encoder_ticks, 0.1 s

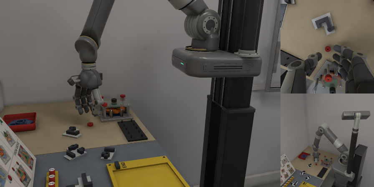R joints -8 42 -13 117 15 27 25, 527 -27 79, 0 0 -100, 59 -80 0, 34, tips 0 -29 175, 30 27 178, 0 28 178, -30 27 178. Torso joints 873. Base. Camera 500 1081 467, -16 -95 -28, -99 16 2
1955,2523,1899,3380,2217,2358,2331,34,0,-29,175,30,27,178,0,28,178,-30,27,178,873,0,0,2048

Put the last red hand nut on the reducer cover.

1973,2547,1920,3377,2235,2325,2321,34,0,-29,176,30,27,177,0,28,178,-30,27,178,873,0,0,2048
